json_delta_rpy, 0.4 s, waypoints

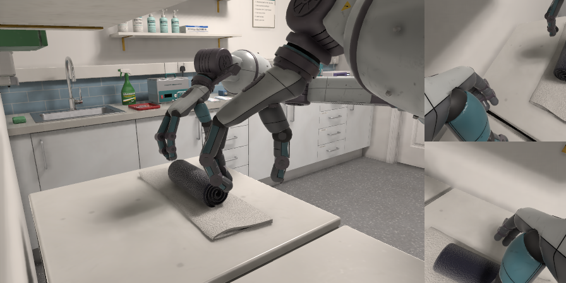R 805 44 977, -14 15 -98, 72 70 1, 94, tips 21 0 153, 30 115 154, 5 115 155. L 629 319 1020, -7 -2 -100, -98 -17 7, 60, tips 21 -18 153, 30 -98 155, 5 -98 155. Camera 590 792 1200, 20 -95 -26, -98 -20 -3

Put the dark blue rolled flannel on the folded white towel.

{"right": {"position": {"x": 26.6, "y": -27.1, "z": 37.9}, "rotation": {"roll": 0.0, "pitch": 0.1, "yaw": 0.0}, "thumb": {"thumb_x": 0.1, "thumb_y": 0.4, "thumb_z": 0.0}, "index": {"index_x": -0.1, "index_y": 0.2, "index_z": 0.0}, "middle": {"middle_x": 0.1, "middle_y": -0.3, "middle_z": 0.0}}, "left": {"position": {"x": 0.3, "y": -0.3, "z": -0.5}, "thumb": {"thumb_x": 0.0, "thumb_y": 0.1, "thumb_z": 0.0}, "index": {"index_x": 0.0, "index_y": -0.5, "index_z": 0.0}, "middle": {"middle_x": 0.0, "middle_y": -0.1, "middle_z": 0.0}}}
